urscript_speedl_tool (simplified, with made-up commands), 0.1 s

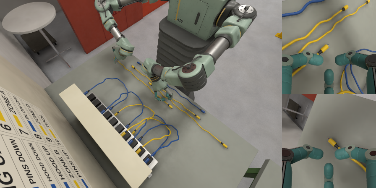R -209 768 747, -44 75 50, 50 67 -56, 25, tips 0 -20 133, 18 10 133, -18 10 133. L 139 767 379, 47 74 -48, 52 -67 -53, 25, tips 0 21 132, 17 -10 133, -18 -10 132. Base. Camera 839, -3 88 48, 100 3 0

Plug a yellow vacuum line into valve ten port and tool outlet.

right: speedl(in_tool([-0.001, 0.006, 0.009, 0.00, 0.00, 0.00]), a=5)
right: rq_move(211)
right: set_thumb([0.000, 0.000, 0.000])
right: set_index([0.000, 0.000, 0.000])
right: set_middle([0.000, 0.000, 0.000])
left: speedl(in_tool([0.056, 0.013, 0.027, 0.14, 0.33, 0.06]), a=5)
left: rq_move(168)
left: set_thumb([0.000, 0.070, 0.030])
left: set_index([0.070, -0.050, 0.040])
left: set_middle([-0.070, -0.050, 0.040])
set_base([0.000, 0.000, 0.00])
